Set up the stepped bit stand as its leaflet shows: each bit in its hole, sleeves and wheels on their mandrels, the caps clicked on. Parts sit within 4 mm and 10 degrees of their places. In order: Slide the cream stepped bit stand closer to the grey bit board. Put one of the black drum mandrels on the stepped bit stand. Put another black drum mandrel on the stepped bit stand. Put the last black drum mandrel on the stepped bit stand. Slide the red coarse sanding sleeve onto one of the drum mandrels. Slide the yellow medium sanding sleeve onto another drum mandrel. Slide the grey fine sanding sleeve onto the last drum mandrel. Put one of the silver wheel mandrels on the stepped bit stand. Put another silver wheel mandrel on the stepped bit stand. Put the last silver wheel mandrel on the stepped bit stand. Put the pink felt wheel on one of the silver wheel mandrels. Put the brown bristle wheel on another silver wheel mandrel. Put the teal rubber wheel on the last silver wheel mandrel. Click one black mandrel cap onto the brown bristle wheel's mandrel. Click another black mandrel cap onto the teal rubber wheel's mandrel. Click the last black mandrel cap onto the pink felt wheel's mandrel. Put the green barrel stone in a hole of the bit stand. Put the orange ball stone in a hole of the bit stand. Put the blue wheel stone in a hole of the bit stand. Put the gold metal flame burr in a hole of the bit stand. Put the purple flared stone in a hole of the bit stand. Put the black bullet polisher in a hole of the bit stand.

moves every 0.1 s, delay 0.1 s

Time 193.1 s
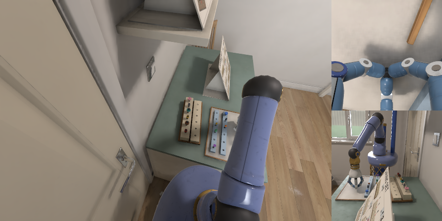C554 R612691353498600500414498550007t500489632i510505632m489506632e566572315

R500486500
R500492500
hold
hold
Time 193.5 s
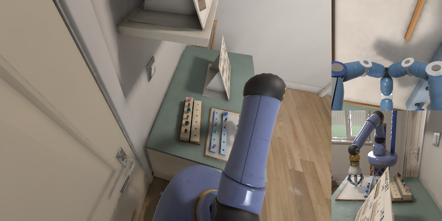C554 R612688353498600500414498550007t500489632i510505632m489506632e566570314

R495494503
R489488507
R479484514500498500500
R468483520500497500500
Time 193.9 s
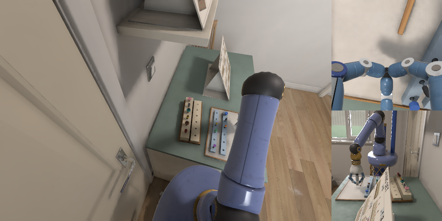C554 R607683357497600500413498549007t500489632i510505632m489506632e562568314

R461484525500496500500
R458485528500496500500e471498504
R458486529500496500500
R456487529500496500500
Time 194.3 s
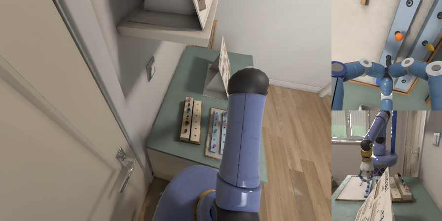C554 R589677369498600500410498544007t500489632i510505632m489506632e550566314

R456488528500496500500
R456488528500496500500
R456488529500496501500
R457489528500496501500e480510506
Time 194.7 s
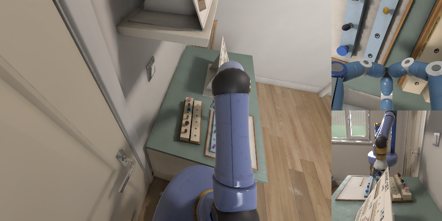C554 R569671381498600499408498539007t500489632i510505632m489506632e541568316

R457490528500496500500
R457491529500496500500
R457493529501496500500
R458496528501497501500
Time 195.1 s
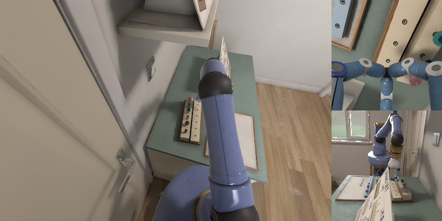C554 R550667394499600499406499533007t500489632i510505632m489506632e533575319

R465502523501497501500
R474508517
R485511509500499500500
R495511503500499500500
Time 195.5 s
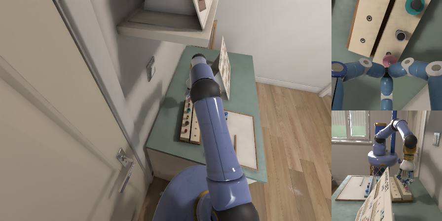C554 R538670401498600499405499530007t500489632i510505632m489506632e530584323

R500508501
R501505500
hold
hold
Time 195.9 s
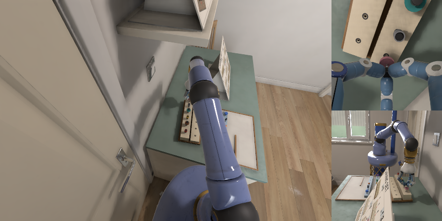C554 R538673402498600499404499530007t500489632i510505632m489506632e530585324

Rt500502499m503497498
hold
R500500500
R500502501
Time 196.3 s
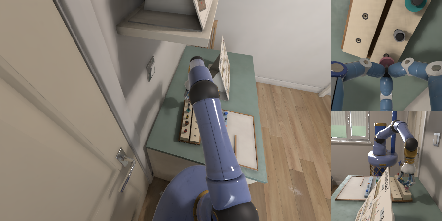C554 R538673402498600499404498530007t500488632i510505632m489506632e530585324

R500504501
R500505500
R500503500
R500502500
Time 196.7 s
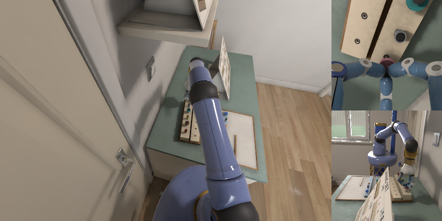C554 R538674402498600499404498530007t500488632i510505632m489506632e530586324

hold
R500501500
hold
R500501500
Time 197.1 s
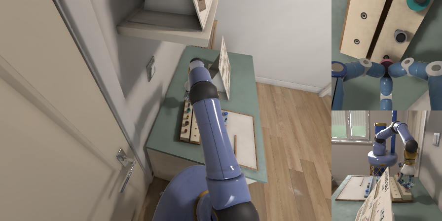C554 R538675402498600499404498530007t500488632i510505632m489506632e530586324

R500502500
R500502500
R500502500
R500503499
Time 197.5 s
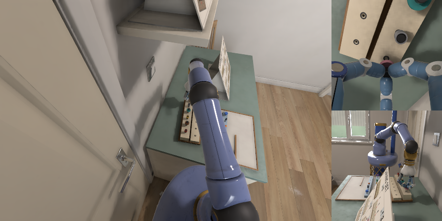C554 R538676402498600499404498530007t500488632i510505632m489506632e530587325

R500503499
R500500500
hold
hold
